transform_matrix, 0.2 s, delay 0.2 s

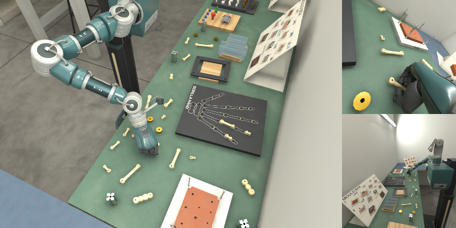R 358 -516 -4, -1 0 -100, 77 -63 0, 0, tips 17 35 106, 19 55 107, 7 43 72, -10 40 64, -21 39 58. Base. Camera 632 -919 877, -25 54 -80, 91 40 -1
matrix: 0.632 0.775 -0.007 0.358 0.775 -0.632 -0.001 -0.516 -0.005 -0.005 -1.000 -0.004; gripper: 0.000; thumb: 0.017 0.035 0.106; index: 0.019 0.055 0.107; middle: 0.007 0.043 0.072; ring: -0.010 0.040 0.064; little: -0.021 0.039 0.058
base: 0.000 0.000 0.000

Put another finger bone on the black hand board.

matrix: 0.632 0.775 -0.006 0.359 0.775 -0.632 -0.001 -0.516 -0.005 -0.004 -1.000 0.009; thumb: 0.018 0.038 0.104; index: 0.020 0.053 0.106; middle: 0.007 0.043 0.068; ring: -0.010 0.040 0.060; little: -0.020 0.040 0.055
